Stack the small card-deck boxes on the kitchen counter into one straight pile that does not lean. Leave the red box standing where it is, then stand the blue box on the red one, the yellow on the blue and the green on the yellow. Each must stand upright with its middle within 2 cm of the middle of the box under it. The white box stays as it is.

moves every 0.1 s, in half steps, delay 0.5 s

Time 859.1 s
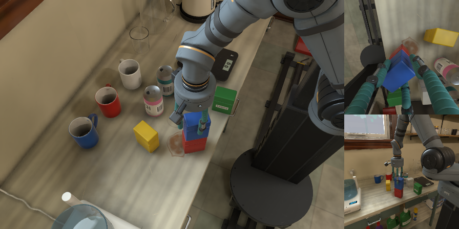C559 R507678351500600500402500482058e541557342

hold
hold
R500480498500500500513
R498458498
R498438502500502500500
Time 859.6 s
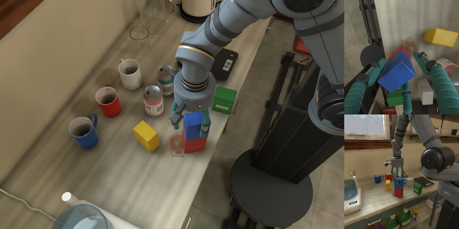C559 R507678351500600500402500482078e541558342

R495430503500506500500
R477446507500516500500
R454472510500526498500
R444498510500532498500
R442514510500534500500
R446520510500536500500
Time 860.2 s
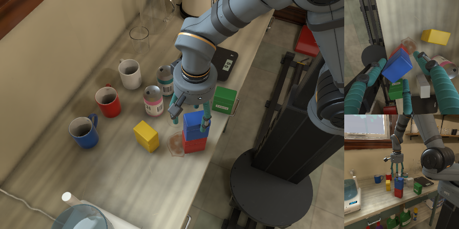C559 R506664352499600500401499485078e549552340

R448522513500534502500
R448524513500534502500
R446526512500534502500
R446528510500534502500
R448532509500532502500
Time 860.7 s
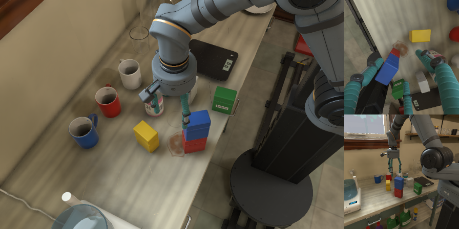C559 R491665354501600500401501517091e539558342

R450536509502532502500
R454540510502534502500
R461546507500532502500
R467550503499528504500
R477544503499518504500
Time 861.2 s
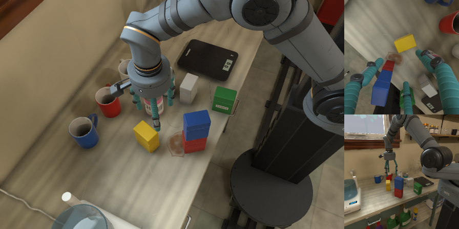C559 R477673357501600500412501547091e527569346

R488534502
R493518503
hold
hold
hold
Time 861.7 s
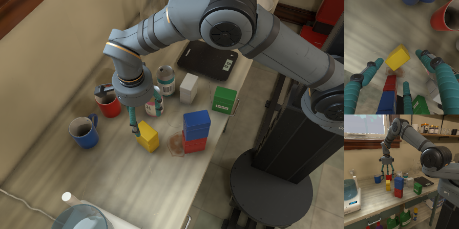C559 R468685359501600500426501567091e518581348

R500512498500502500500
R500528498
R498544500
R498552500
R498548500
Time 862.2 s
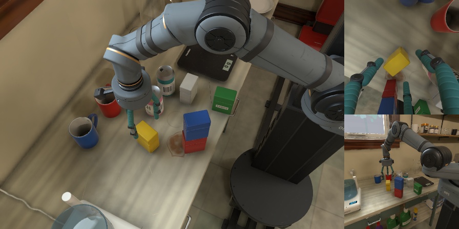C559 R467687359500600500426500567091e517583348

R500538500502500500488
R500528500
R500522500
R500512500
hold
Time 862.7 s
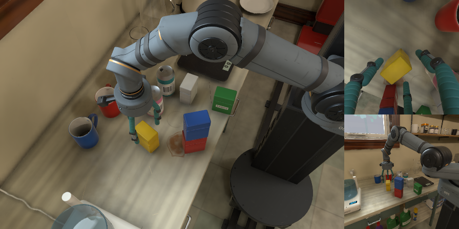C559 R467698359500600499426501568091e514590349

hold
R500500500500500500473
hold
hold
hold
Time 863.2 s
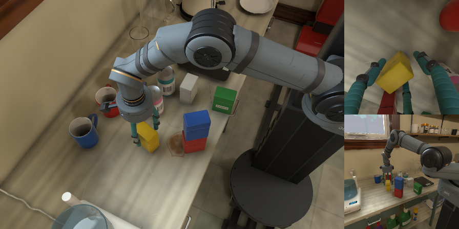C559 R467703359500600500426500568079e513593349

hold
hold
R500498500
R500486498
R498472498
R500466498
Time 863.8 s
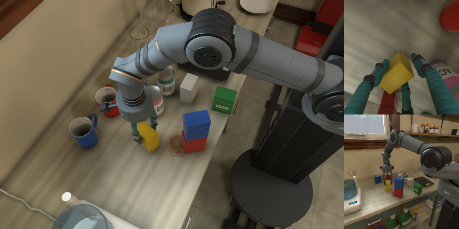C559 R467703359500600500426500568055e513593349

R502468500
R502480500
hold
hold
R502480502500498500500
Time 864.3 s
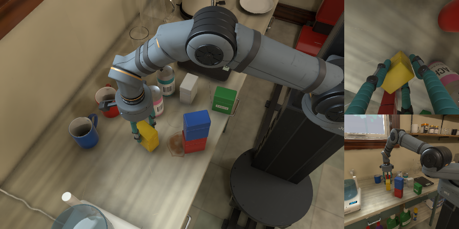C559 R467699359500600500426500568054e514590348

R504458503500496500500
R508438499498486500500
R512426498498476500500
R519420497500470500500
R525420493500468498500
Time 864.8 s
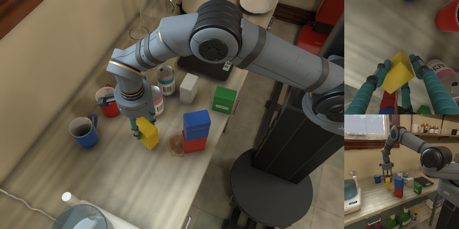C559 R467695359500600500426500567054e515587348

R529420492500466498500
R533422493500466498500
R537424495500466498500
R541426496500466498500
R545430496498466498500
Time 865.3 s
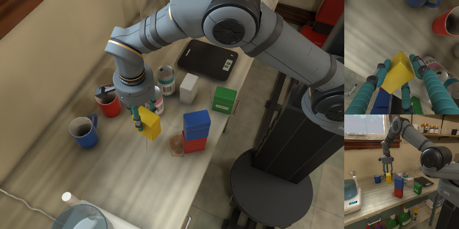C559 R471674358499600500413500549054e523573347

R551434495498468498500
R560442492500468498500
R570454490500466498500
R575476484500466498500e566464491
R573498482500468498500e558472490
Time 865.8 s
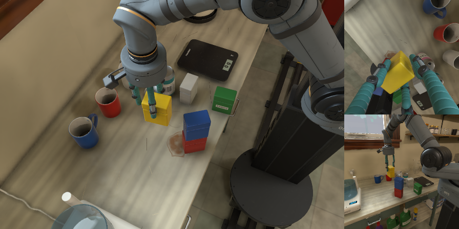C559 R482653356499600500402499518054e536559344

R561520486499478496500
R542534486499486496500
R521536491
R507532497
R500526500
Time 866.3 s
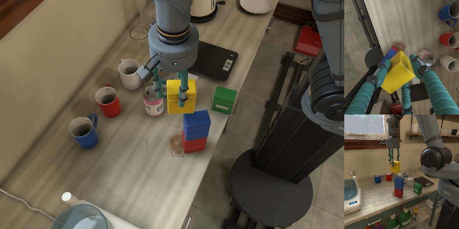C559 R498644353498600500401499489054e555548341

R500518502
R502510500
R500502500
hold
hold
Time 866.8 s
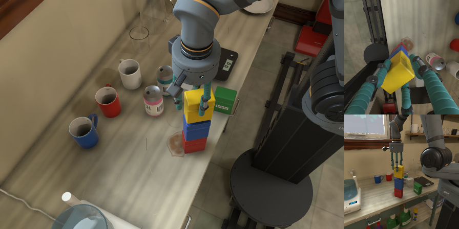C559 R506652351500600500402500480054e555548340

R500498500500500500523
hold
R500498500
hold
R500498502
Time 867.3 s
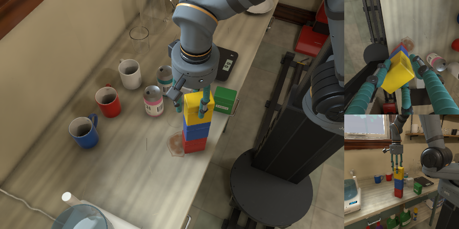C559 R506654351500600500402500480054e554549340

hold
hold
hold
hold
R502478500500500500513
R502454502
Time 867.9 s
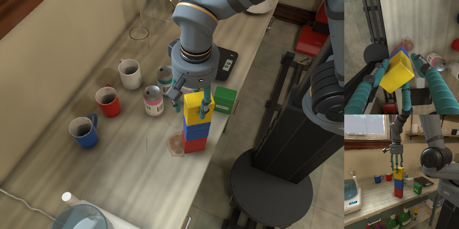C559 R506654351500600500402500480075e555548340

R501432506
R502418512500502500500
R519428535500508500500
R540452558500516498500
R553490570498520498500
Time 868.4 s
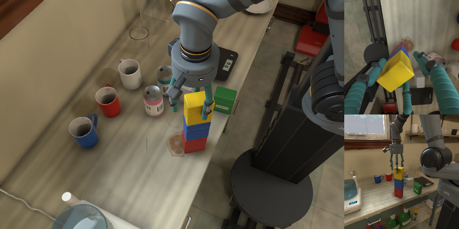C559 R506649352500600500402500480084e557547340

R556526573498522498500
R551552568500522498500
R542566561502522498500
R539574554502522498500
R535580551500522500500
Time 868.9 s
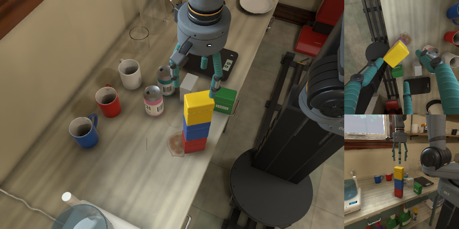C559 R514634363499600500400499490090e567545342

R533580549500522500500
R534582547502522500500
R532586545502522500500
R528588542502522500500
R523586536502518500500
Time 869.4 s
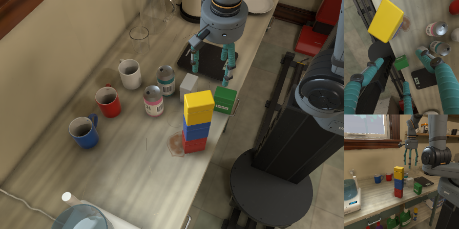C559 R525650378500600500400500509090e564545351

R517578525502512500500
R508560513502506500500
R503540505
R502518500
R500504500
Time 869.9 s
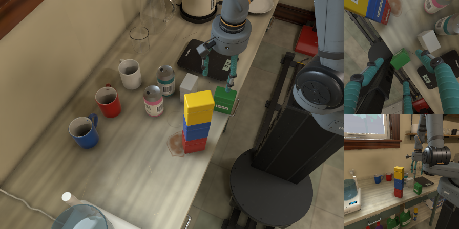C559 R533674391500600499405501530090e554552369

R500500500
hold
R500502500
R498514500
R498528500
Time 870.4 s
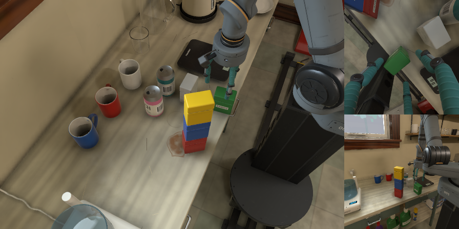C559 R535686393500600499406500534090e550558376

R498542498
R498548498500498500500
R498544500
R500538502502500502488
R500530500
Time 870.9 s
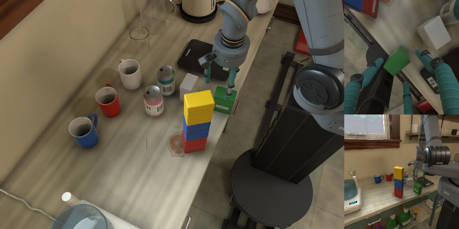C559 R535688393500600500406500534090e548560378

R500520500
R500510500
hold
hold
R500500500500500500473
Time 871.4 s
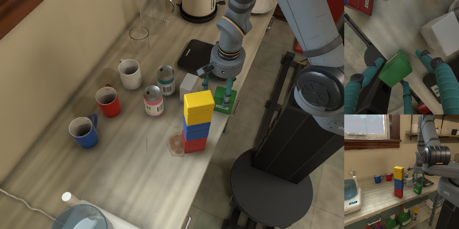C559 R535701393500600500406500533084e543569384

hold
hold
hold
hold
hold
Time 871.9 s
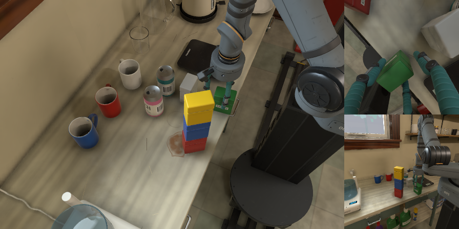C559 R535702393500600500406500533077e542570384

R500498500
R500486500e511492481
R500474500
R500466500500500500507
R502470500
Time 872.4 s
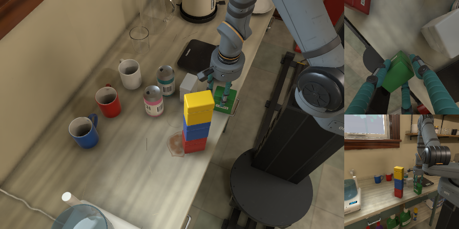C559 R535702393500600500406500533055e542570384

R502482502
R500494500
hold
hold
hold
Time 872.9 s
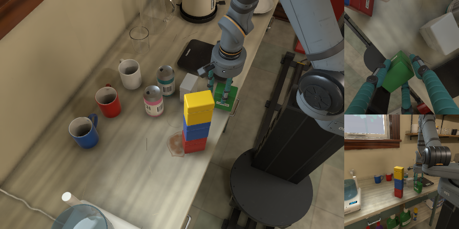C559 R535696393499600500406499533054e546565379

hold
R500480500
R500458500500498500500
R498434498500494500500
R495416493500490498500
R493406489500486498500
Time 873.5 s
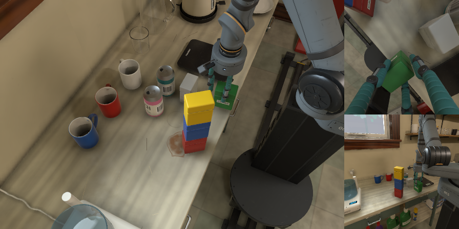C559 R535695393500600500406500533054e546565379

R492404485498484500500
R487402480498482500500
R481402477498482500500
R476404468500482498500
R473410462500482498500
